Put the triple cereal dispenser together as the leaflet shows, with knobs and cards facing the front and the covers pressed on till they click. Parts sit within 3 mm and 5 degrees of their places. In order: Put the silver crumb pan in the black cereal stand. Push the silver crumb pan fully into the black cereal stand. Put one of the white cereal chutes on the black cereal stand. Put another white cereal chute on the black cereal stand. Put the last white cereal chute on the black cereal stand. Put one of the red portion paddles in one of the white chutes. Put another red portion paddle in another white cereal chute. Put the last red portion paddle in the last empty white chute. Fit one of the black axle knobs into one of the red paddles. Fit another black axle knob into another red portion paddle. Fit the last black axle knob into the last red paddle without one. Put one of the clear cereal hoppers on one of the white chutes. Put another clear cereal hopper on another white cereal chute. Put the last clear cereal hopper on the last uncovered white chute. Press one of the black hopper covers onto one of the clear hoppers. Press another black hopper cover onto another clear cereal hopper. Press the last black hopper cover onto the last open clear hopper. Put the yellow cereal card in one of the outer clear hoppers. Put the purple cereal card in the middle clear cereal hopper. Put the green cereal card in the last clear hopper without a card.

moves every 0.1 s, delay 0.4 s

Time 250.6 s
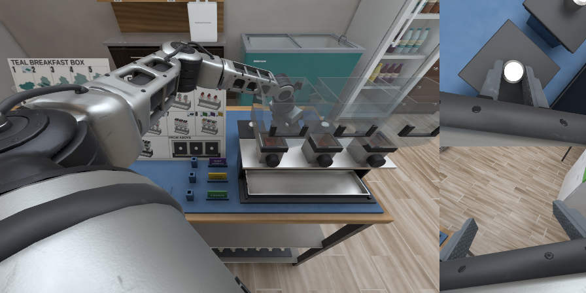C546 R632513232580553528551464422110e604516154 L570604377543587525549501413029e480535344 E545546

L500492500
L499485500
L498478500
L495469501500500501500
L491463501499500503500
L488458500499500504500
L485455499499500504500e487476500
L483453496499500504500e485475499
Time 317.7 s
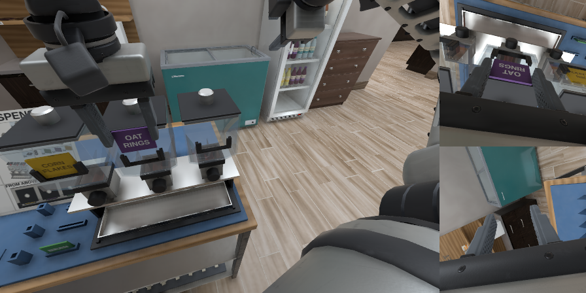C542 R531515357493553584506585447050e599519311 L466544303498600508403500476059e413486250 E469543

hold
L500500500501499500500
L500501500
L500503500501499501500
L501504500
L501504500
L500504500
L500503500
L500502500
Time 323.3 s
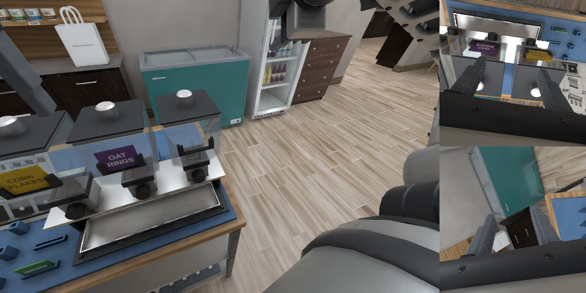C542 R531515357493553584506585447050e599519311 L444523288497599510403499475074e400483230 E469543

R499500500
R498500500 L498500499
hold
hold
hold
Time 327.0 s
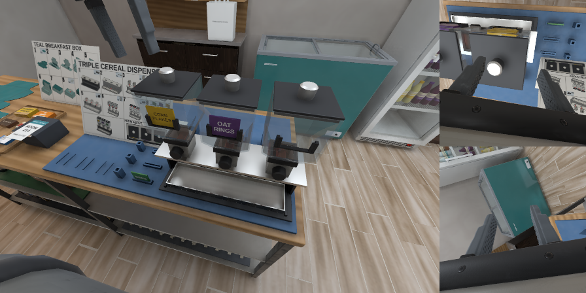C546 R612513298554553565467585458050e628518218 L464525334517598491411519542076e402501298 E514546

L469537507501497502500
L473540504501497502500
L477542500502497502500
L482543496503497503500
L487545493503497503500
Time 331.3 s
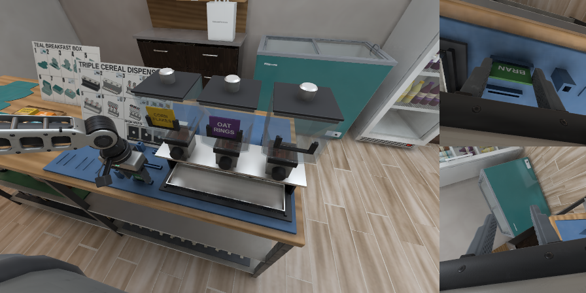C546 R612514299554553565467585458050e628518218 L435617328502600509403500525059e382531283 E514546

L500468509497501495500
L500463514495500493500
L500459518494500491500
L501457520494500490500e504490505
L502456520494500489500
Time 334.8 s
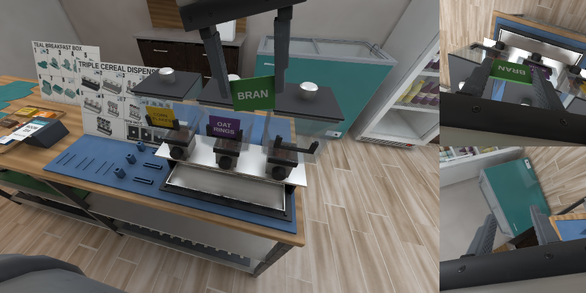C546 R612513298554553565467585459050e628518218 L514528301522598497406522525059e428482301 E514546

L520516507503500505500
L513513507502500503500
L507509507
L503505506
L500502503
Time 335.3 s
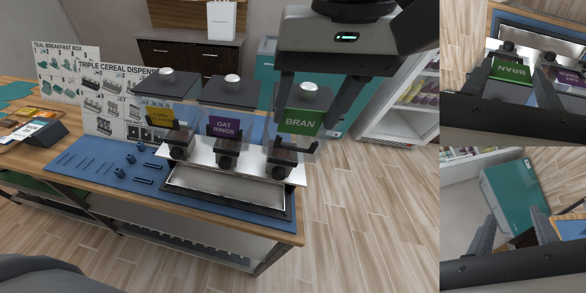C546 R612514299554553565467585458050e628518218 L532538299505600506403503526059e457478300 E514546

hold
hold
hold
hold
hold
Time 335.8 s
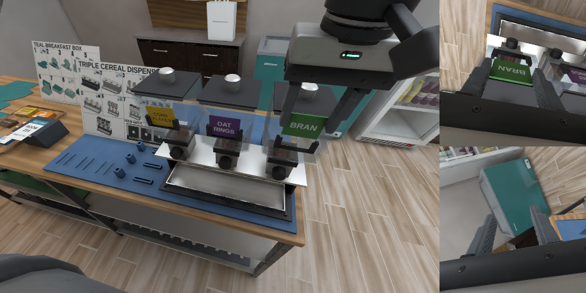C546 R612513299554553565467585458050e628518218 L536542302503600508403500526059e463480300 E514546

hold
L501500501501500501500
hold
L501502501
L501503501
L500504500
L500504500500499501500
L500504500
L500504500500500500500
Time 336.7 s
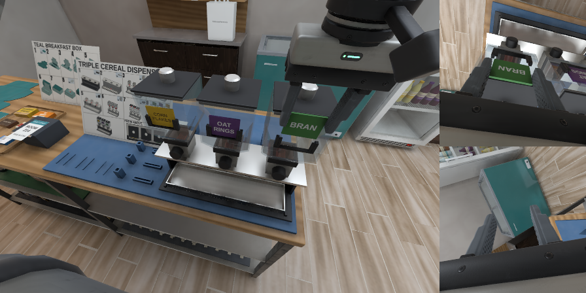C546 R612513298554553565467585459050e628518218 L536543303502600509403499526059e463480300 E514546

L500503500
L500502500
hold
hold
hold
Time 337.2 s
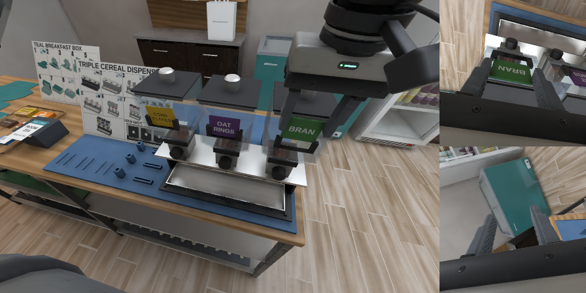C546 R612513298554553565467585459050e628518218 L536544303501600509403499525059e464480300 E514546

L500502500
L500504500
L500506500
L500507500
L499507500
L499506500
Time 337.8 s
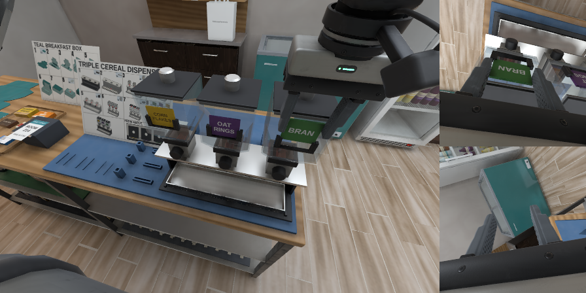C546 R612513299554553565467585459050e628518218 L536545303501600509403499525059e464481301 E514546

L500504500
L500502500
L500501500
hold
hold
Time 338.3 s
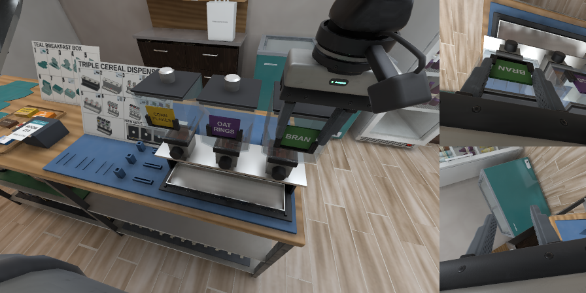C546 R612513299554553565467585458050e628518218 L536549303501600509403499525059e464482302 E514546

L500500500500500500515
hold
hold
hold
hold
L499499497
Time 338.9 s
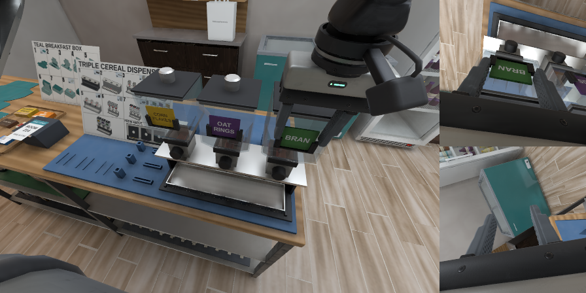C546 R612513298554553565467585458050e628518218 L536550303501600509403499525075e464482302 E514546

L498497493e498494496
L493492490499500500500e494492495
L486487490498500501500
L478482494497500502500
L470478499496500502536
L463476505496500503500
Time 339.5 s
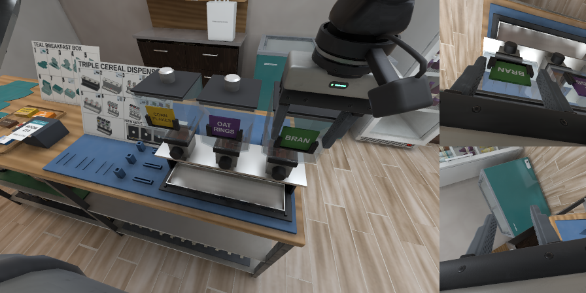C546 R612513299554553565467585458050e628518218 L536549301501600509403499525074e464481301 E514546

L459476511496500503500e463498499
L457477514496500503500e462499498
L455479516498500503500e462501497
L455480518502500503500e463501493
L454481519505501504500e465501490
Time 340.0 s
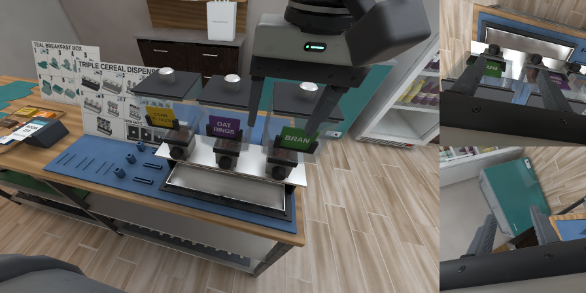C546 R612513299554553565467585459050e628518218 L522539300498600504403497525074e451478301 E514546

L454483521509501504500e466500488
L454484523513501504500
L454484525516501504500
L454485525517500504500
L454487526518500503500e465510483
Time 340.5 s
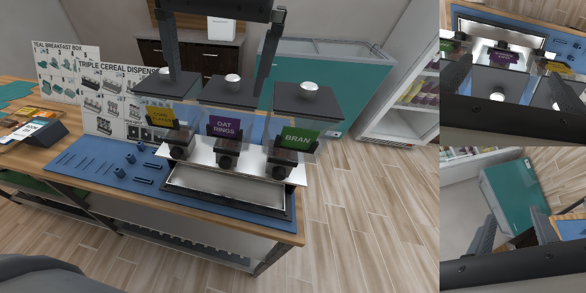C546 R612513298554553565467585458050e628518218 L497527309493600504404492526110e430478298 E514546

L454488527518501503500e465514482
L454489527518501503500e465519484
L455491528517500502500e466524486
L457494528515500500500e468528487
L459497526512500499500e472530488
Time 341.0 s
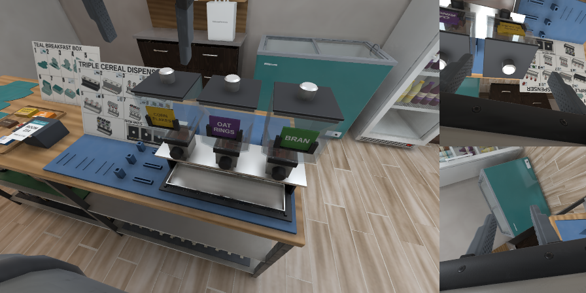C546 R612514299554553565467585458050e628518218 L472519323488594533405480523110e409482290 E514546

L465499522509500499500e479526490
L473501518506500499500
L483501513504500499500
L490501508
L496501503
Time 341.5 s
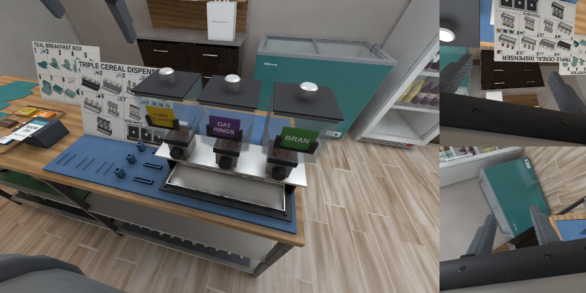C546 R612514299554553565467585459050e628518218 L448515338488580558405473517110e391496282 E514546

hold
L500500500
hold
hold
hold
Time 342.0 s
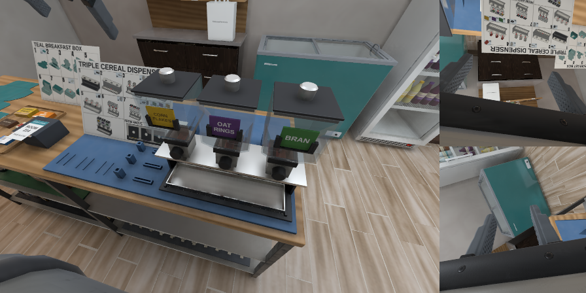C546 R612514298554553565467585458050e628518218 L439515344489577563405474516110e386503280 E514546

hold
hold
hold
hold
hold
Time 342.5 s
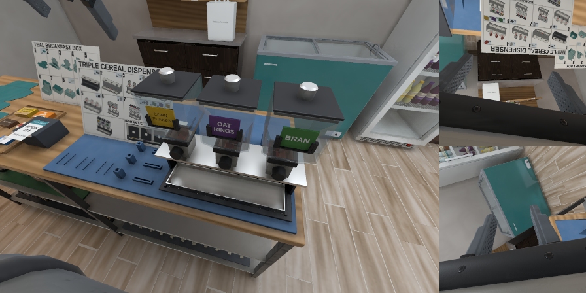C546 R612514298554553565467585459050e628518218 L439515344489577563405474515110e386503280 E514546

hold
hold
hold
hold
hold
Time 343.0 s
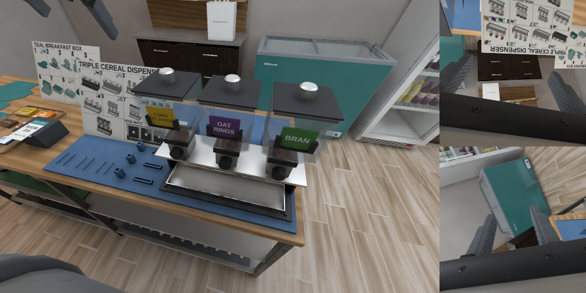C546 R612514299554553565467585459050e628518218 L439515344489577563405474515110e386503280 E514546

done
